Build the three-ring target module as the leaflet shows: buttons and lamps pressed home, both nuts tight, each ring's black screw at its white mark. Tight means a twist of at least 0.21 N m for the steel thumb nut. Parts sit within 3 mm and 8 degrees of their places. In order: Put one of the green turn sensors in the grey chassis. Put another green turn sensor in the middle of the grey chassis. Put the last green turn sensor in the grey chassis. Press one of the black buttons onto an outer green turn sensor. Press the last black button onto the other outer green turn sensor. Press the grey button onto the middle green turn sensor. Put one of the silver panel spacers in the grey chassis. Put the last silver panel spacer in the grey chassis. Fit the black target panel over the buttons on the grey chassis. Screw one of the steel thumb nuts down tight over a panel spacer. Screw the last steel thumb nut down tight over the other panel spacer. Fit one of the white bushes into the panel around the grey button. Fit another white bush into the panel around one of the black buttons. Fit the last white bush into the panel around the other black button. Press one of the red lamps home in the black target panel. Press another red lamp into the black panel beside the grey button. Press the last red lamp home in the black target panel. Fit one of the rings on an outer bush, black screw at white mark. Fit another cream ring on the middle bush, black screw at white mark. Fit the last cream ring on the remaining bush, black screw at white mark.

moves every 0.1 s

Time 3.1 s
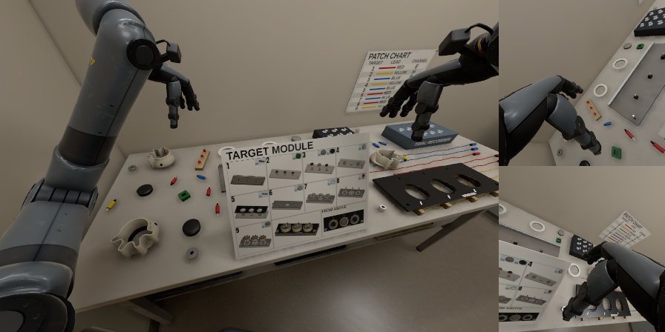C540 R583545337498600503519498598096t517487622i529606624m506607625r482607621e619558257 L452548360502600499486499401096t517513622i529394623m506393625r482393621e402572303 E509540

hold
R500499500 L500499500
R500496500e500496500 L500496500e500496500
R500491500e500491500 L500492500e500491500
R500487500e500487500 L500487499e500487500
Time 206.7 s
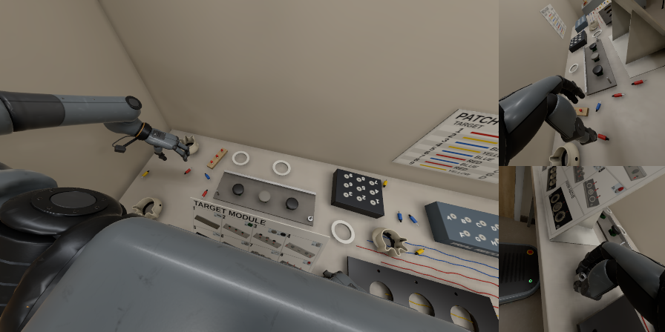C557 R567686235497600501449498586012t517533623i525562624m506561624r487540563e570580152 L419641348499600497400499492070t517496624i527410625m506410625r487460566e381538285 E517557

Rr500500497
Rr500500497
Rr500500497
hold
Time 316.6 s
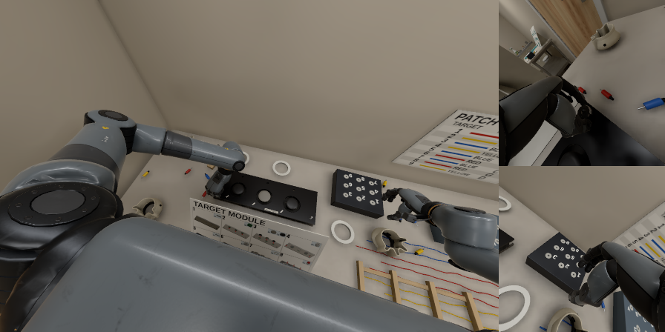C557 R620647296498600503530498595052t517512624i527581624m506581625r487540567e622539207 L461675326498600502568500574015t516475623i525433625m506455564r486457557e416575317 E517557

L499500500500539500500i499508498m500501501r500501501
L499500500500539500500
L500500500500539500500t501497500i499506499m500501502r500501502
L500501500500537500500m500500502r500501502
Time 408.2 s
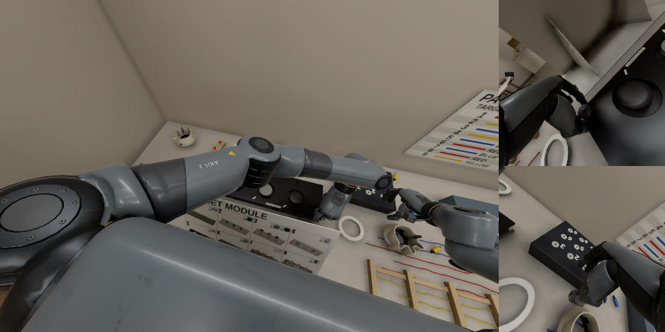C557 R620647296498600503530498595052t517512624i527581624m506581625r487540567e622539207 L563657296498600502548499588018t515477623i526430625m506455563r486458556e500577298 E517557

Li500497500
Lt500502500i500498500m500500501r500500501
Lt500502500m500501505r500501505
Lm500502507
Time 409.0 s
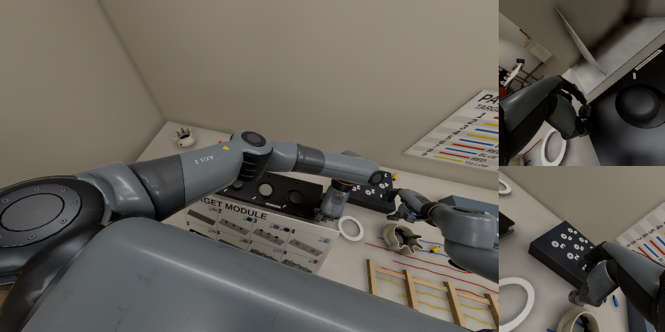C557 R620647296498600503530498595052t517512624i527581624m506581625r487540567e622539207 L563657296498600502528499596023t517481623i526427625m506456574r487460565e496577302 E517557

L500500502499469499500e470502526
L500500501500468499500m500500501r500500501
L500499501500468500500
L500500501499467500500e468500520
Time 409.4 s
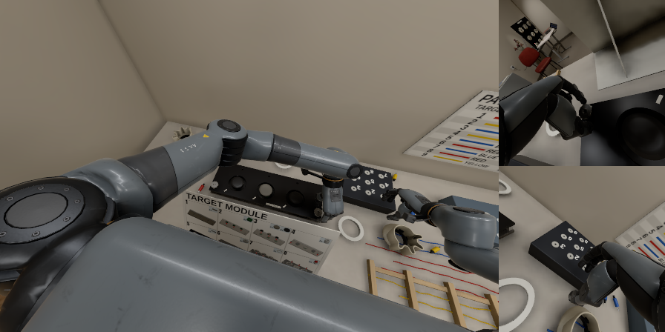C557 R620647296498600503530498595052t517512624i527581624m506581625r487540567e622539207 L563657297497600501479498598023t517481623i526426625m506456575r487460567e483578312 E517557

L500500501499467499500
L499499501500468499500
L499500502500468500500
L499501502500468500500e478489512
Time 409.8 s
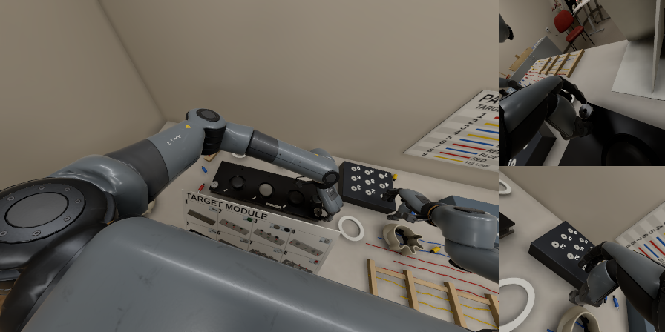C557 R620647296498600503530498595052t517512624i527581624m506581625r487540567e622539207 L563657297497600500440498580023t517481623i526426625m506456575r487460567e470576319 E517557

L499500501500468499500
L499500501500469499500
L499500500500472500500
L499500499500477500500
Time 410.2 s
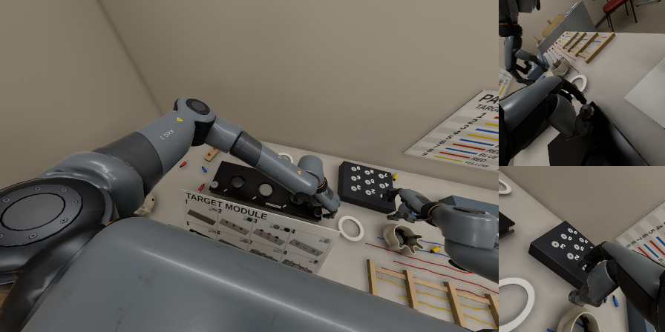C557 R620647296498600503530498595052t517512624i527581624m506581625r487540567e622539207 L562657298497600498409498540023t517481623i526426625m506456575r487460567e463572323 E517557

L500500499500484499500
L500500500500493499500
hold
hold
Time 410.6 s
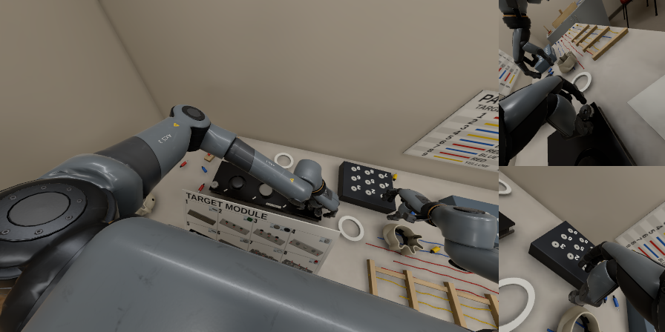C557 R620647296498600503530498595052t517512624i527581624m506581625r487540567e622539207 L562657298498600498405499531023t517481623i526426625m506456575r487460567e459576322 E517557

Lt500498500i500502500
Lt500496501i500505500
hold
Lt500496500i500504500
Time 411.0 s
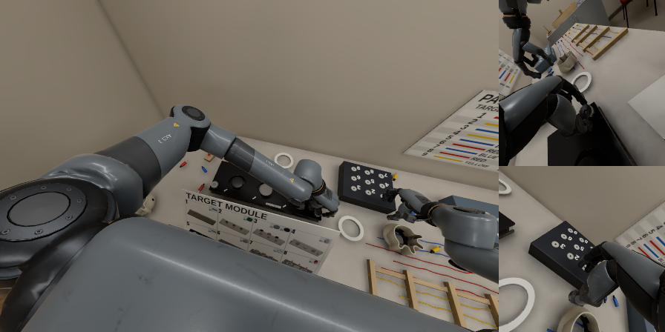C557 R620647296498600503530498595052t517512624i527581624m506581625r487540567e622539207 L562657298498600498405499531018t517478624i526431625m506456575r487460567e459576322 E517557

Li500503499
Lt500489498i499510498m500500498r500500498
Lt501483496i498516495m500500497r500500497
Lt502481495i499518494
Lt502483496i499516495m500500497r500500497
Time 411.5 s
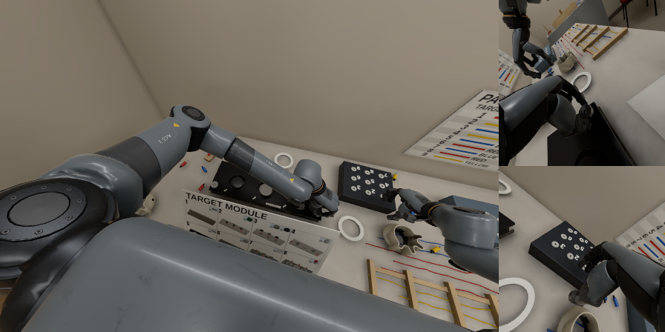C557 R620647296498600503530498595052t517512624i527581624m506581625r487540567e622539207 L562657298498600498405499531014t516475623i525434624m506456572r487460564e459576322 E517557

L501500500500505500500t502486497i499513497m500500497r500500497
L501500500500511500500t502489497i499511497m500500497
L501500500500517500500t502491498i499508498m500500497r500500497
L501501500500521500500t502493499i499506499m500500497
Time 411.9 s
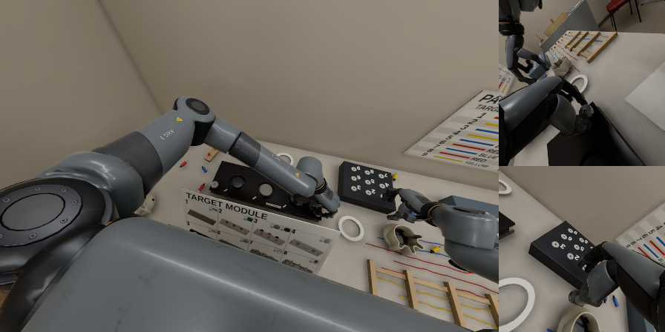C557 R620647296498600503530498595052t517512624i527581624m506581625r487540567e622539207 L563657298498600498411499545014t516475623i525434625m506456569r487460561e464570323 E517557

L501500500500523500500t502495499i500504499m500500497r500499497
L501500499500524500500t501496499i500503499r500499499
L501500499500524501500t500497499i500502499m500500501r500499501
L500500498500524501500m500500502r500500502
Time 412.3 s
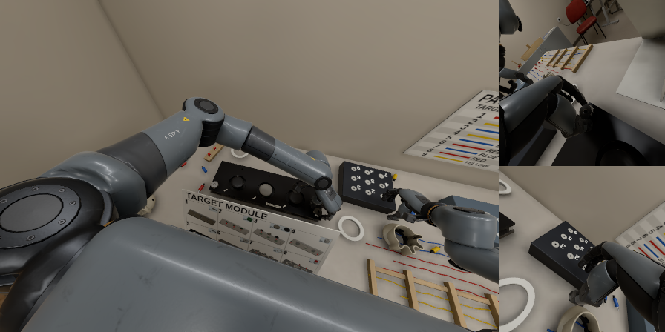C557 R620647296498600503530498595052t517512624i527581624m506581625r487540567e622539207 L563657297498600499429499570015t518476623i525433625m506456566r487459559e470572321 E517557

L500500498500524500500t500494499i500506499m500500503r500500502
L500500499500524500500t500489498i499510498m500500501
L500500499500524500500t501484497i499515496m500500498r500499499
L500500499500524501500t501486497i499514496m500500497r500499497
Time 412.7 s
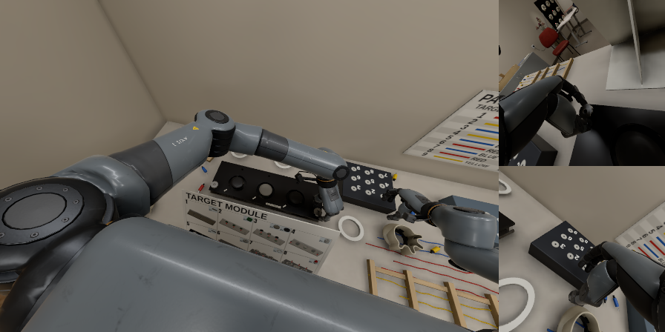C557 R620647296498600503530498595052t517512624i527581624m506581625r487540567e622539207 L563657297498600500462499593014t517475623i525433625m506456568r487458561e477576317 E517557

L500500499500524501500t501489498i499511497m500500497e524500487
L500500499500523500500t501493499i499508498m500500498r500499498
L500500499500523500500t502495499i500506498m500499498
L499501499501523500500t502496499i500504499m500499500r500501500
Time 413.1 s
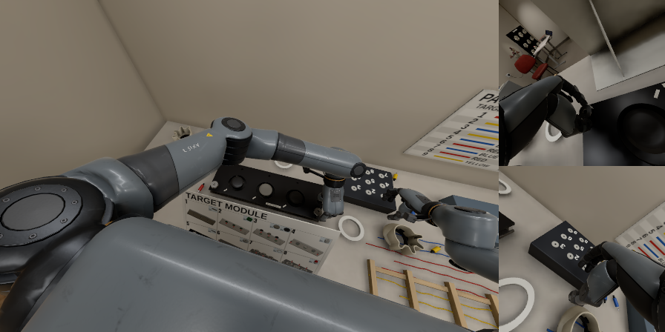C557 R620646296498600503530498595052t517512624i527581624m506581625r487540567e622539207 L563657297498600500493500600014t516475623i525433625m506456565r486457558e486576311 E517557

L499501500501524500500t501497499i500503499m500500502r500501501
L499500500500523501500i500504499m500501503r500501503
L499500500500519501500t500493499i499507498
L500500500501514500500t501489498i499511497m500500499r500499500e515496486
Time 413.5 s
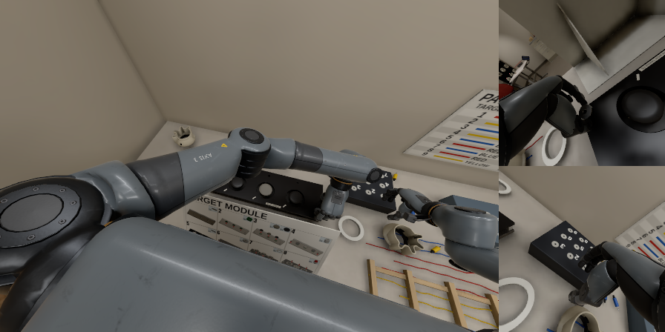C557 R620647296498600503530498595052t517512624i527581624m506581625r487540567e622539207 L563657296498600501531500595015t517476623i525433625m506456567r487458560e495576303 E517557

L500500500501508500500t501487497i499513496r500499498
Lm500499498
Lt501489498i499512497m500499498r500500498
L500500500500500500500t502490498i499511497
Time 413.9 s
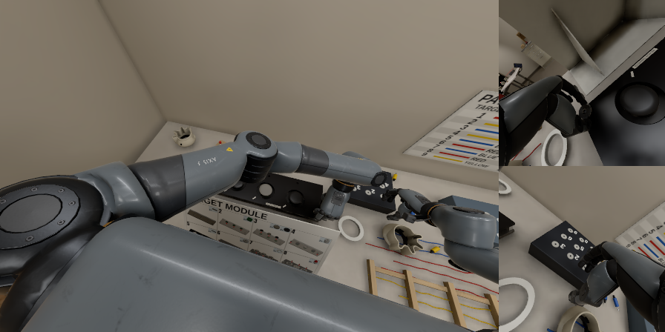C557 R620647296498600503530498595052t517512624i527581624m506581625r487540567e622539207 L563657296498600502538499593014t516475623i525433625m506455564r486457558e498576300 E517557

Lt502492499i499509498
Lt501497499i500503499m500500501
Lt500501500i500499500r500500501
Li500499500
Lt500502500i500499500
Lt500502500i500498500
Lt500504500i500497500
Lt500503500i500497500
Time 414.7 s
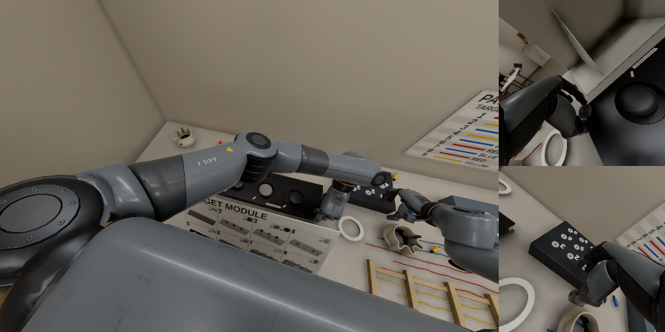C557 R620647296498600503530498595052t517512624i527581624m506581625r487540567e622539207 L563657296498600502538499593020t516479623i526429625m506455565r486457558e498576300 E517557

Lm500501504r500501503
Lm500501507r500502506
Lt501501500i500499500m500501507r500502506
L500500500500494500500m500500505r500501505
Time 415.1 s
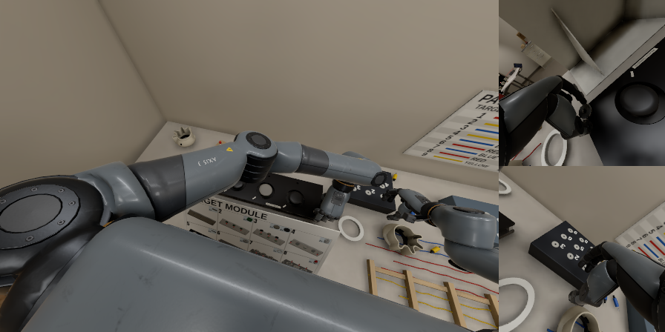C557 R620647296498600503530498595052t517512624i527581624m506581625r487540567e622539207 L563657296498600502537499593022t516480623i526427625m506456572r487459564e498576300 E517557

L500500501500486500500i500499500m500500503
L499500502500478500500m500500502r500500502
L499500502500473500500e474500524
L500500501500471500500m500500501
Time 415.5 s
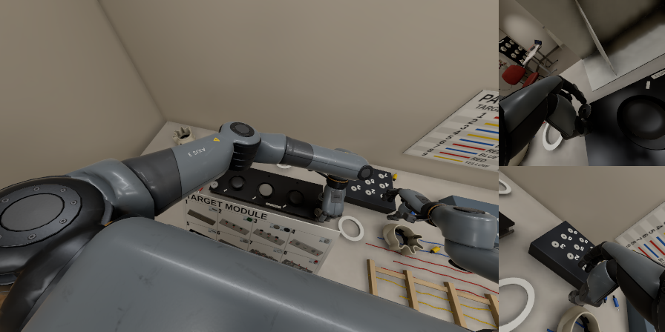C557 R620647296498600503530498595052t517512624i527581624m506581625r487540567e622539207 L563657297497600501502499600023t517480623i526427625m506456574r487460566e490576308 E517557

L500500500500470500500
L500500500500470499500e470498520
L500500501500469499500
L500499502500470499500
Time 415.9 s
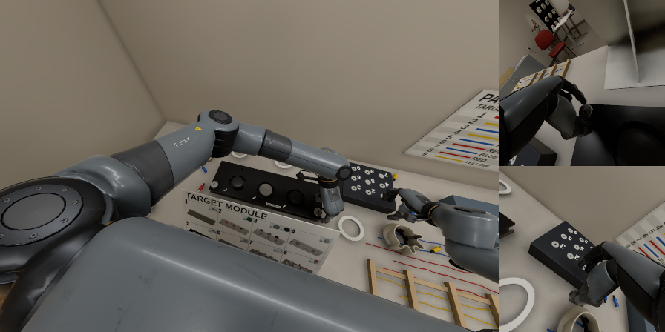C557 R620647296498600503530498595052t517512624i527581624m506581625r487540567e622539207 L563657297497600500457498590023t517480623i526427625m506456575r487460566e477575317 E517557

L499500502499470499500e476491514
L499500502500470500500
L499500501500470500500
L499500500500470499500
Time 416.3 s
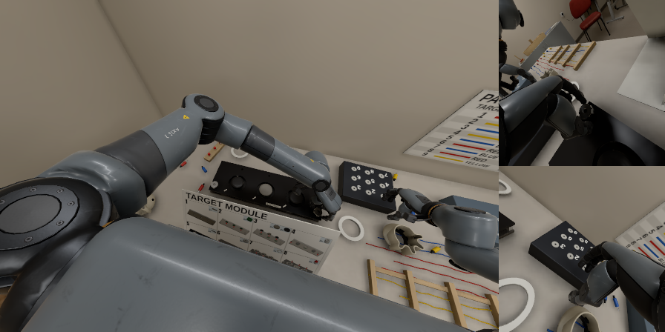C557 R620647296498600503530498595052t517512624i527581624m506581625r487540567e622539207 L563657298497600499421498562023t517480623i526426625m506456575r487460566e469569322 E517557

L498500500500472500500e487492506
L498500500499476500500e481512501
L499500500499481499500
L500500501500488499500
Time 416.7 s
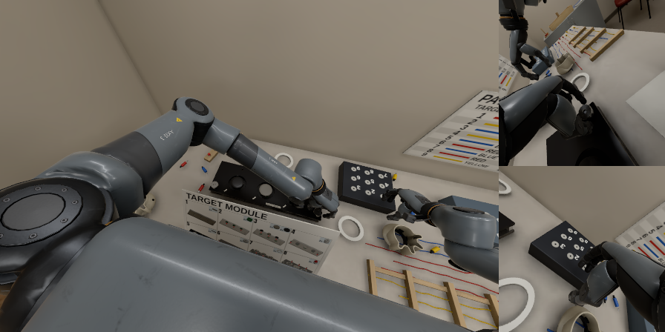C557 R620647296498600503530498595052t517512624i527581624m506581625r487540567e622539207 L562657297498600497406499533023t517480623i526426625m506456575r487460566e462572323 E517557

L500500501501495500500
hold
hold
hold
